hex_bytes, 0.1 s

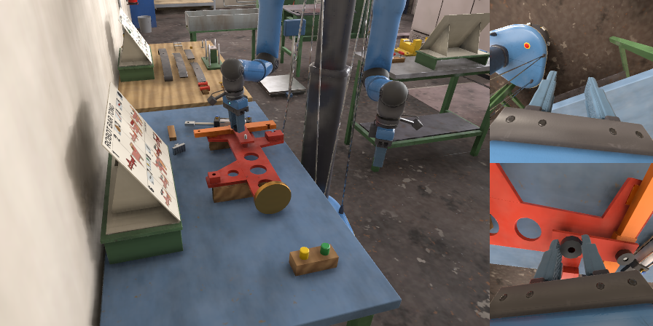R -25 613 1220, 8 100 5, -59 1 80, 33. L 437 617 1003, 0 100 0, -34 0 -94, 46. Base. Camera 765, 0 54 84, 100 0 0

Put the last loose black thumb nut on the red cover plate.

7C37C48347E77DC732FFF800800800800800800832800800800
